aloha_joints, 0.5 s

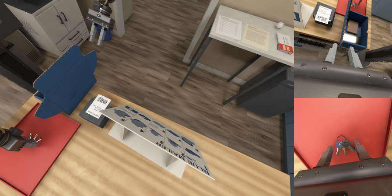R joints 106 36 -126 94 -63 11 57, 553 -322 31, 0 0 -100, -100 -1 0, 61. L joints 113 34 -118 69 -44 59 -118, 637 206 242, -6 -71 -70, -100 0 9, 33. Torso joints 756. Base. Camera 1047 -154 677, -13 41 -90, 90 42 7
[1.976, 0.591, -2.063, 1.210, -0.771, 1.027, -2.063, 0.30, 1.851, 0.622, -2.192, 1.642, -1.101, 0.194, 0.990, 0.55, 0.756, 0.000, 0.000, 0.000]

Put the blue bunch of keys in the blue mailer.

[1.975, 0.589, -2.064, 1.206, -0.771, 1.028, -2.064, 0.30, 1.815, 0.611, -2.192, 1.624, -1.082, 0.175, 0.988, 0.62, 0.756, 0.000, 0.000, 0.000]
